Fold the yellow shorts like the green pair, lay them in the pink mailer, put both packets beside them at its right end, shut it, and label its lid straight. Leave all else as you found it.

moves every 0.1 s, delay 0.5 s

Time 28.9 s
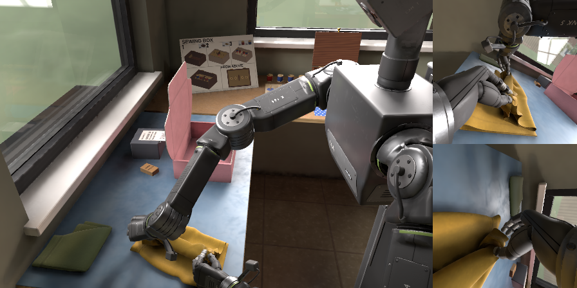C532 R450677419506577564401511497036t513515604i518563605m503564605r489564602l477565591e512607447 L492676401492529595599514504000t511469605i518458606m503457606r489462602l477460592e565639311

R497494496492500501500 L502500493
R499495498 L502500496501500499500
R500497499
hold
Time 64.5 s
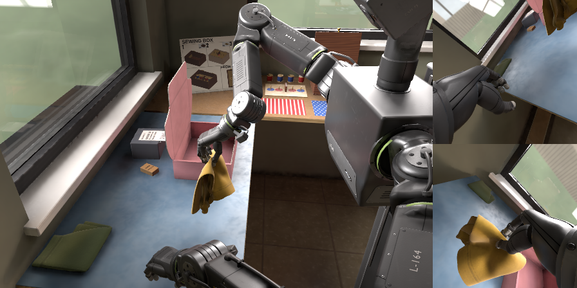C532 R493637449495600501401495513003t513527605i518543606m507543606r489540603l477540592e528557512 L474656369487598512572518433029t513481604i518441606m504440605r489440602l477438592e547600296

hold
hold
hold
hold
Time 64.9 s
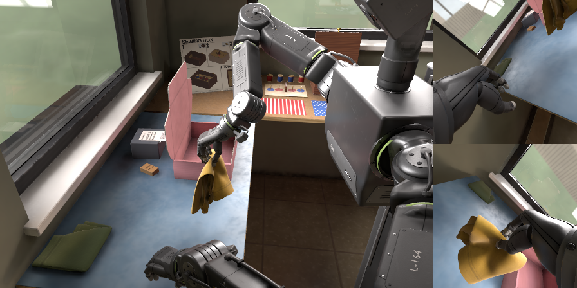C532 R493637449495600501401495513003t513527605i518543606m507543606r489540603l477540592e527557512 L474656369487598512572518433029t513481604i518441606m504440605r489440602l477438592e547600296

hold
hold
hold
hold
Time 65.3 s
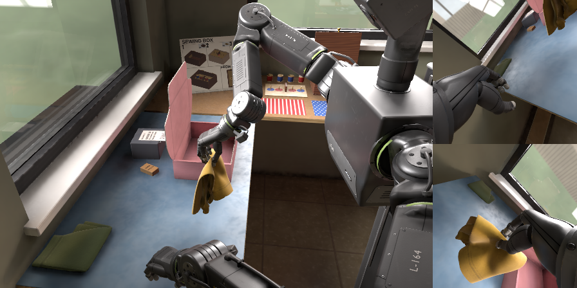C532 R493637449495600501401495513003t513527605i518543606m507543606r489540603l477540592e527557512 L474656369487598512572518433029t513481604i518441606m504440605r489440602l477438592e547600296

hold
hold
hold
hold
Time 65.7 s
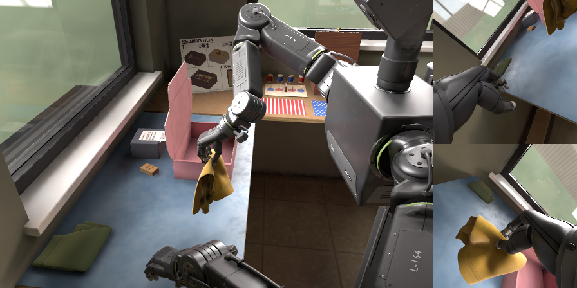C532 R493637449495600501401495513003t513527605i518543606m507543606r489540603l477540592e527557512 L474656369487598512572518433029t513481604i518441606m504440605r489440602l477438592e547600296

hold
hold
hold
hold
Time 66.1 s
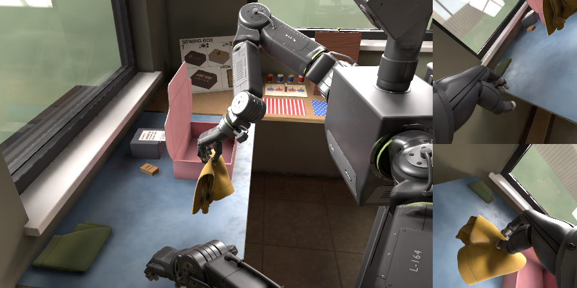C532 R493637449495600501401495513003t513527605i518543606m507543606r489540603l477540592e527557512 L474656369487598512572518433029t513481604i518441606m504440605r489440602l477438592e547600296

hold
R501499502
R500498504e503497503
R498496507
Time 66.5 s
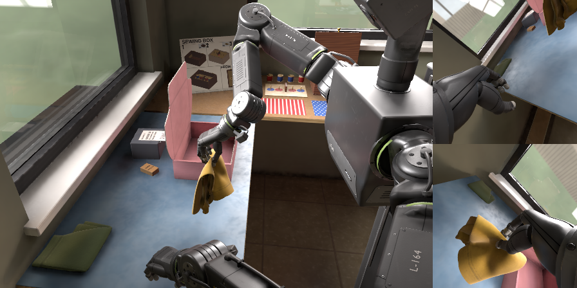C532 R493637449495600501401495513003t513527605i518543606m507543606r489540603l477540592e527557512 L474656369487598512572518433029t513481604i518441606m504440605r489440602l477438592e547600296

R496495510
R495493514499499499500
R494492516
R493491520500499499500e518505522
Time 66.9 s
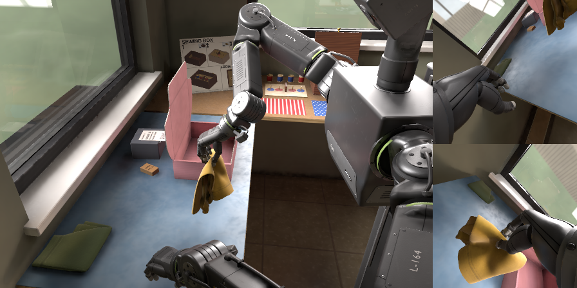C532 R493637450495600501401495513003t513527605i518543606m507543606r489540603l477540592e527557512 L474656369487598512572518433029t513481604i518441606m504440605r489440602l477438592e547600296

R493491523500499499500e520512526
R493490527500499499500e524518530
R493489530500499498500e528522532
R493489533500499498500e530525531
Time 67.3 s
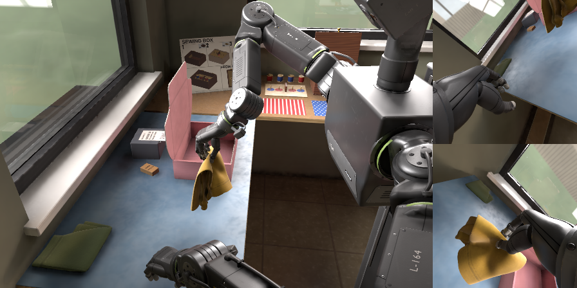C532 R491636453496600500401496513003t513527605i518543606m507543606r489540603l477540592e530556514 L474656369487598512572518433029t513481604i518441606m504440605r489440602l477438592e547600296

R493491535500499498500
R495493536500499498500e531527526
R497496537
R499497538500500498500
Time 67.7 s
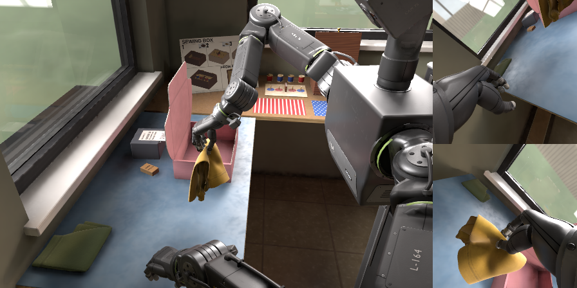C532 R489633460497600500401497512003t513527605i518543606m507543606r489540603l477540592e536559522 L474656369487598512572518433029t513481604i518441606m504440605r489440602l477438592e547600296

R499498539500500498500
R499498539e530523516
R500499539500500498500
R501500540
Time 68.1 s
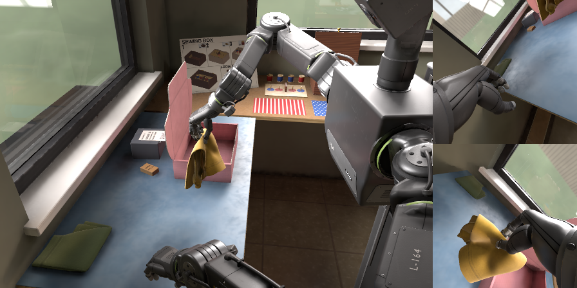C532 R487630471500600500401500510003t513527605i518542606m507543606r489540603l477540592e546567532 L474656369487598512572518433029t513481604i518441606m504440605r489440602l477438592e547600296

R503500540500500498500
R504500540500500498500
R505501539500500497500
R505500538
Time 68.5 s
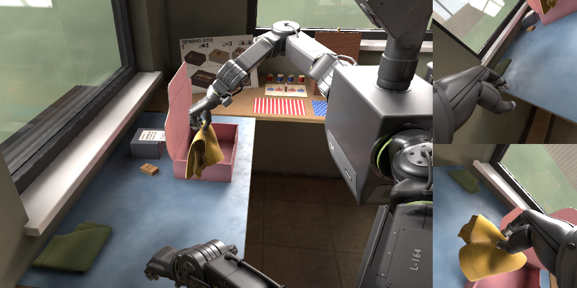C532 R486630483502600499401502510003t513527605i518542606m507543606r489540603l477540592e556574538 L474656369487598512572518433029t513481604i518441606m504440605r489440602l477438592e547600296

R505499538500500497500
R506499539500500497500
R506501541500500496500
R507506541500501496500
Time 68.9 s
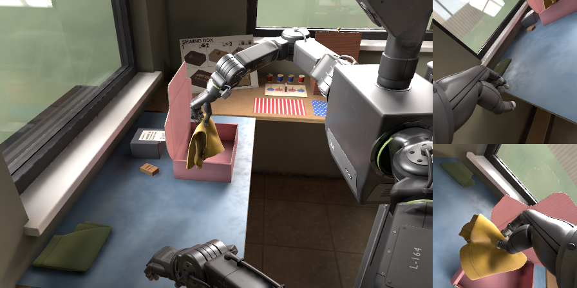C532 R487630495504600499401504510003t513527605i518542606m507543606r489540603l477540592e566580542 L474656369487598512572518433029t513481604i518441606m504440605r489440602l477438592e547599296

R507511539500501496500e514512501
R506515533500500496500
R504517525500500496500
R505519517500500495500
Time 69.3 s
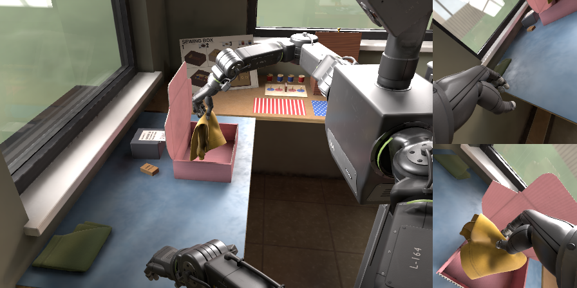C532 R488630508507600499401507510003t513527605i518542606m507543606r489540603l477540592e574585543 L474656369487598512572518433029t513481604i518441606m504440605r489440602l477438592e547599296

R507522510501500495500
R509524505500500495500
R512524502500500496500
R514521500500500497500
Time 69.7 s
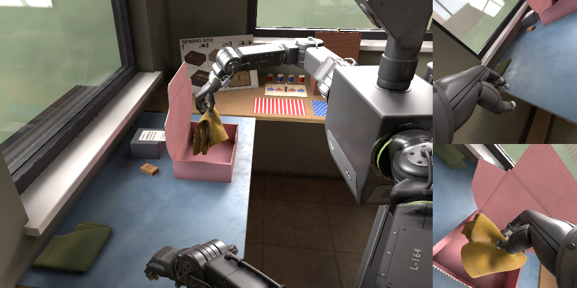C532 R490634520512599498401512510003t513527605i518542606m507543606r489540603l477540592e579588543 L474656369487598512572518433029t513481604i518441606m504440605r489440602l477438592e547600296

R516518499500500497500
R517515498
R517513498
R514511498500500499500
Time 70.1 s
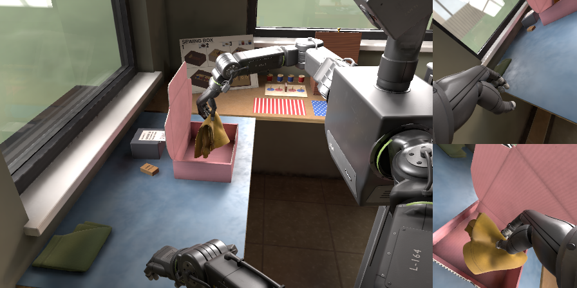C532 R492641523517599498402517510003t513527605i518542606m507543606r489540603l477540592e579589543 L474656369487598512572518433029t513481604i518441606m504440605r489440602l477438592e547600296

R511510497
R508510498
R505510499
R504509500
